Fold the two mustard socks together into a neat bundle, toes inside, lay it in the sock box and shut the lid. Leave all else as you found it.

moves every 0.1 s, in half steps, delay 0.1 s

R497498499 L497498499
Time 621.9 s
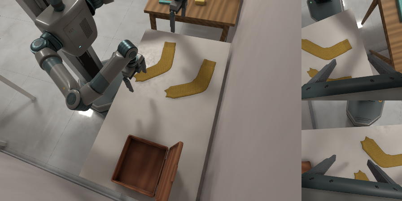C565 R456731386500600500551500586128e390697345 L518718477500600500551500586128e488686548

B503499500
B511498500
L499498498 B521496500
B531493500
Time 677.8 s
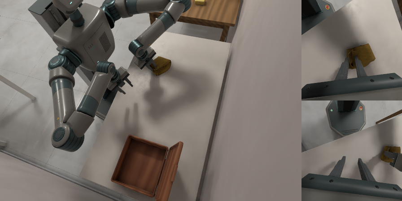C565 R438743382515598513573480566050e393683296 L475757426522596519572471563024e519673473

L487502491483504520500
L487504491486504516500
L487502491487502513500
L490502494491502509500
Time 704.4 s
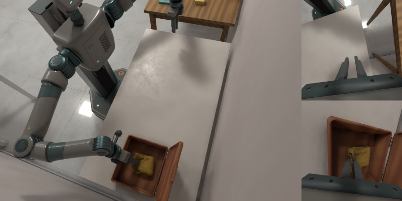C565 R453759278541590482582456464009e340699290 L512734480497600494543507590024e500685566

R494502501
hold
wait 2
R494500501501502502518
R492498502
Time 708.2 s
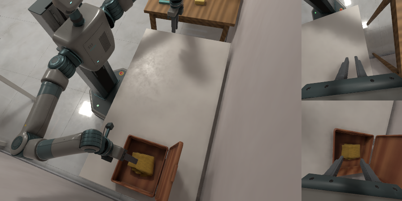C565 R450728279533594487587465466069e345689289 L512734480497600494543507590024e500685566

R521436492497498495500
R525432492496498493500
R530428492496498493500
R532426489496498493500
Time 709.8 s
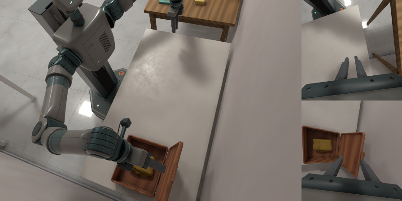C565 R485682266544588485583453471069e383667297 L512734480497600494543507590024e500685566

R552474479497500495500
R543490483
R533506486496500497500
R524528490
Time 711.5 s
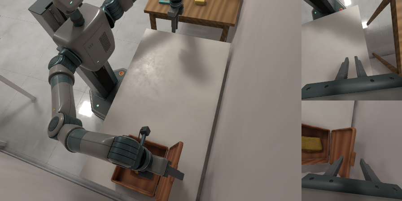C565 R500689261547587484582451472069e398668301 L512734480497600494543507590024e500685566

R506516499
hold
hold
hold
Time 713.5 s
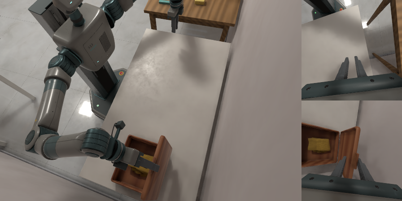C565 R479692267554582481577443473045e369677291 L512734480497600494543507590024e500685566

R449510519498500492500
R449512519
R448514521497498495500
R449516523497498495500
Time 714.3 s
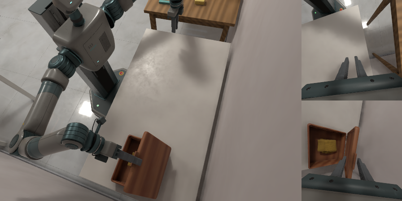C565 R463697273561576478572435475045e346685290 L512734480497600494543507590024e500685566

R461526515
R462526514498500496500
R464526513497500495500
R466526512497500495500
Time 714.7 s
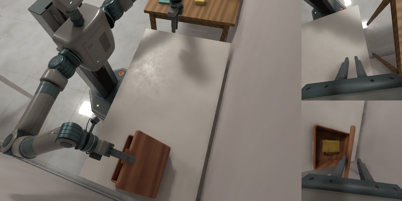C565 R457701275563574478570433476045e336688291 L512734480497600494543507590024e500685566

R469526513499500494500
R472524511
R477522512498500496500
R478520509498500496500
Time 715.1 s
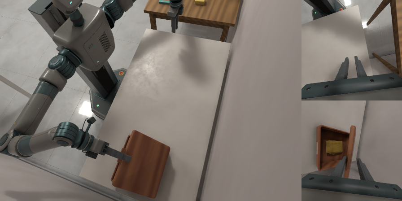C565 R451706277566571477568430476045e328691293 L512734480497600494543507590024e501685566

R480520510
R483518506
R489512505499498498500
hold
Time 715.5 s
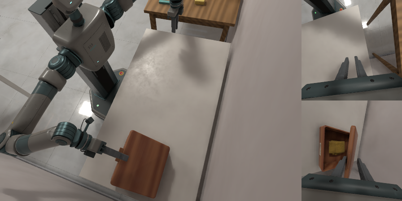C565 R448710278567570476566429477045e323693294 L512734480497600494543507590024e501685566

hold
hold
R495502503
R491508504499500498500
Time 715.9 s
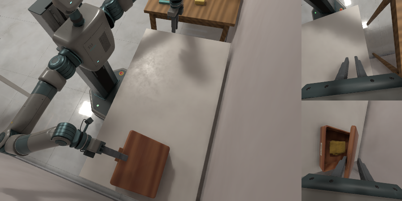C565 R447711278568570477566428478045e321693295 L512734480497600494543507590024e501685566

R487512506
R486516507
R483518506500500496500
R483520506
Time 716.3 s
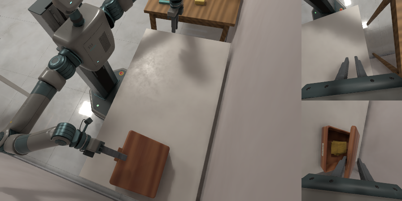C565 R445714279568569477566428478045e319694296 L512734480497600494543507590024e501685566

R481520507498500496500
R481522507
R481524507498500496500
R480528510
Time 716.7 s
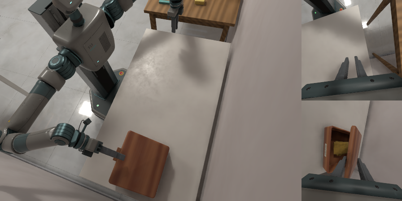C565 R442717280569568476564427478045e314695297 L512734480497600494543507590024e501685566

R480530510498500496500
R482530509498500496500
R484530508
R484532508500500496500
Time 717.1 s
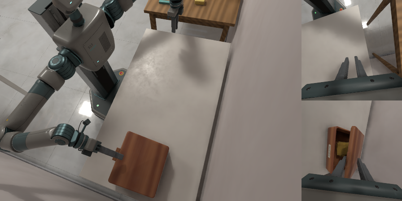C565 R439723281571566475562425479045e309697300 L512734480497600494543507590024e501685566

R483534506
R480532505
R481532507499500498500
R482532509
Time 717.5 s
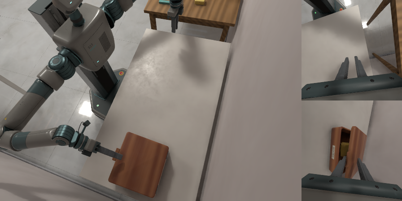C565 R436729282572565475561424479045e304697302 L512734480497600494543507590024e501685566

R484534508
R487534506
R491532504
R494532505
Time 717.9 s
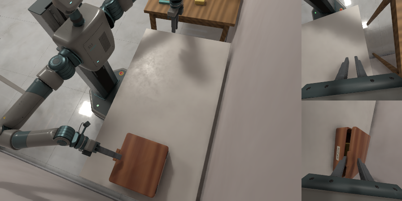C565 R434735283572564475561423479045e301698304 L512734480497600494543507590024e501685566

R496528504
R496524504
R493522504
R493520504
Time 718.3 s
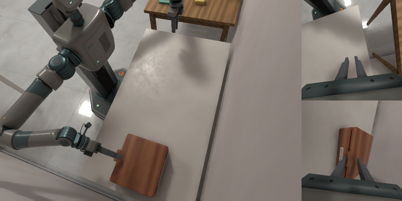C565 R433740283572564475561424479045e300698305 L512734480497600494543507590024e501685566

R495512503
hold
hold
hold
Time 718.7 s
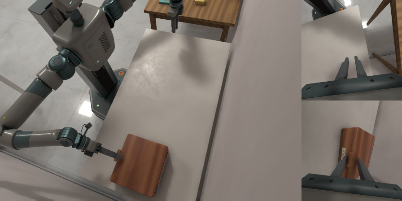C565 R433743284572564475561424479045e299698305 L512734480497600494543507590024e501685566

R474484511500500500540 L498500501500500500540
R451470518500500500540 L498500501500500500540
R439450526503500505540e453498532 L498500501500500500540
R444440530504500512540e470502521 L497498504500500500540
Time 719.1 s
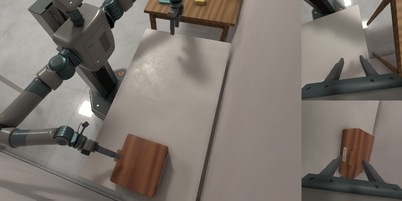C565 R429741285572564475561424479085e296697308 L512734480497600494543507590064e501685566

R460430537507500519526 L499498503500500500540
R472428543509500522500 L500498500498500501524
R487422551510498524500
R497422557508498525500
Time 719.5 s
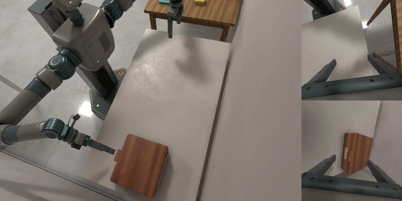C565 R421728291565572477568431476128e293697309 L512734480497600494543507590128e501685566

R508428556507498523500
R514440551507500519500 L499500503
R513460536504500513500
hold
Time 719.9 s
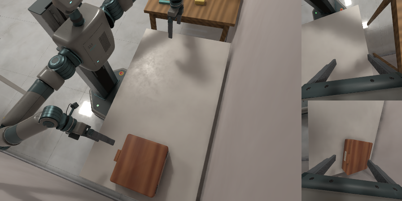C565 R422717300556581481576441473128e305695302 L512734480497600493543507590128e501685566

hold
hold
hold
hold
hold
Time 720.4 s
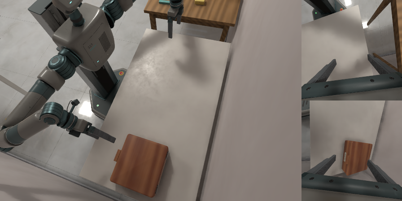C565 R423716301554582481578443473128e310694299 L512734480497600493543507590128e500685566

hold
R501500502 L499498503
hold
hold
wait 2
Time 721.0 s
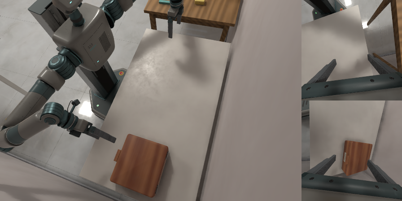C565 R423716301554582481578443473128e310694299 L512734480497600493543507590128e500685566

hold
R498498501
hold
hold
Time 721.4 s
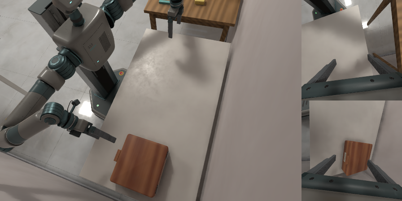C565 R423716301554582481578443473128e310694299 L512734480497600493543507590128e500685566

hold
hold
hold
hold
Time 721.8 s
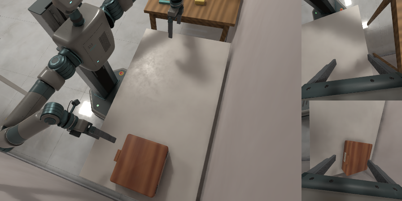C565 R423716301554582481578443473128e310694299 L512734480497600493543507590128e500685566

done
